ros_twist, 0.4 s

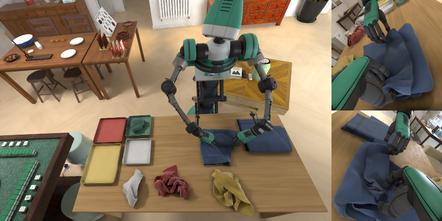R 549 -101 48, -10 11 -99, 30 95 7, 34, tips 15 22 124, 21 71 125, 4 72 125, -12 72 121, -27 74 109. L 552 98 47, -11 -10 -99, -29 95 -7, 35, tips 15 -22 124, 21 -72 126, 4 -72 125, -13 -71 121, -28 -74 109. Base. Camera 1082 -307 1108, -61 -8 -79, 0 100 -9

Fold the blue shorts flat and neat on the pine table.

right_twist: {linear: {x: 0.016, y: -0.032, z: 0.095}, angular: {x: -0.05, y: -0.13, z: -0.26}}
right_gripper: {position: 0.034}
right_thumb: {thumb_x: 0.000, thumb_y: 0.000, thumb_z: 0.000}
right_index: {index_x: 0.000, index_y: 0.000, index_z: 0.000}
right_middle: {middle_x: 0.000, middle_y: 0.000, middle_z: 0.000}
right_ring: {ring_x: 0.000, ring_y: 0.000, ring_z: 0.000}
right_little: {little_x: 0.000, little_y: 0.000, little_z: 0.000}
left_twist: {linear: {x: 0.015, y: 0.032, z: 0.095}, angular: {x: 0.03, y: -0.15, z: 0.26}}
left_gripper: {position: 0.035}
left_thumb: {thumb_x: 0.000, thumb_y: 0.000, thumb_z: 0.000}
left_index: {index_x: 0.000, index_y: 0.000, index_z: 0.000}
left_middle: {middle_x: 0.000, middle_y: 0.000, middle_z: 0.000}
left_ring: {ring_x: 0.000, ring_y: 0.000, ring_z: 0.000}
left_little: {little_x: 0.000, little_y: 0.000, little_z: 0.000}
cmd_vel: {linear: {x: 0.000, y: 0.000}, angular: {z: 0.000}}
